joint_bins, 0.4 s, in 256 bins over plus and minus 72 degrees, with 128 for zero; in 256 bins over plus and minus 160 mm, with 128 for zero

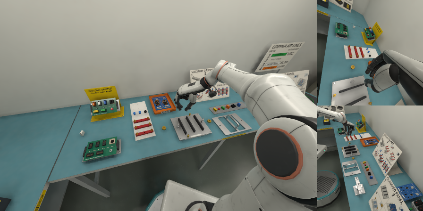R joints -6 5 99 14 83 -112, 535 185 205, 0 -1 -100, 14 99 -1, 16, tips 22 48 176, 34 85 178, 9 85 178, -14 57 94, -30 55 84. Torso joints 473. Base. Head 18 42. Camera 20 184 667, 71 23 -67, 31 -95 0

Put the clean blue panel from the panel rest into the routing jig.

128 128 128 128 128 128 29 128 128 128 128 128 128 128 128 128 128 128 128 128 128 128 128 176 70 128 128 128
